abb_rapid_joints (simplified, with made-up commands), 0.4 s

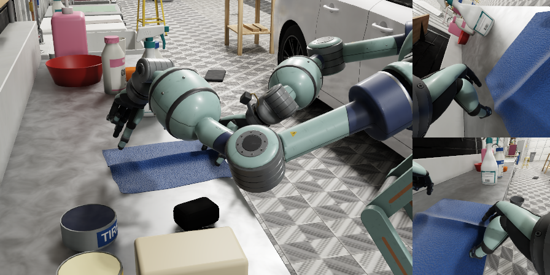R joints 78 -8 -98 88 -152 91 -30, 532 199 914, 36 47 -81, 79 -61 -1, 53, tips 15 1 124, 15 94 125, 6 44 75, -10 40 66. L joints 57 45 -40 84 52 -67 -24, 696 347 972, 28 33 -90, -77 64 -1, 39, tips 15 -10 124, 15 -83 126, 7 -44 74, -10 -41 66. Torso joints 393. Camera -75 1180 1419, 50 -78 -37, -85 -53 -1
T_ROB_R: MoveAbsJ [78.2,-7.6,-97.8,88.5,-151.6,91.0,-30.0], v10, fine, tool0;
T_ROB_R: g_MoveTo 52.9;
T_ROB_R: Set_thumb [15.0,0.8,124.4];
T_ROB_R: Set_index [15.0,93.7,124.9];
T_ROB_R: Set_middle [6.4,43.7,74.5];
T_ROB_R: Set_ring [-10.0,40.0,66.1];
T_ROB_L: MoveAbsJ [57.2,44.9,-40.0,84.2,52.2,-67.1,-23.8], v10, fine, tool0;
T_ROB_L: g_MoveTo 38.6;
T_ROB_L: Set_thumb [15.1,-9.7,124.3];
T_ROB_L: Set_index [14.8,-82.8,125.6];
T_ROB_L: Set_middle [6.6,-43.7,74.1];
T_ROB_L: Set_ring [-9.8,-40.6,66.3];
Set_torso [392.5];

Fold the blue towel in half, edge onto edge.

T_ROB_R: MoveAbsJ [78.3,-7.6,-97.8,88.6,-151.6,90.9,-29.9], v10, fine, tool0;
T_ROB_R: g_MoveTo 51.5;
T_ROB_R: Set_thumb [15.0,1.7,124.3];
T_ROB_R: Set_index [15.0,92.2,125.4];
T_ROB_R: Set_middle [6.4,43.2,73.9];
T_ROB_R: Set_ring [-10.0,39.9,66.1];
T_ROB_L: MoveAbsJ [53.7,48.7,-38.8,88.7,53.4,-66.3,-23.3], v80, fine, tool0;
T_ROB_L: g_MoveTo 38.4;
T_ROB_L: Set_thumb [14.9,-10.0,124.3];
T_ROB_L: Set_index [15.0,-83.4,125.5];
T_ROB_L: Set_middle [6.6,-43.7,74.2];
T_ROB_L: Set_ring [-9.8,-40.7,66.5];
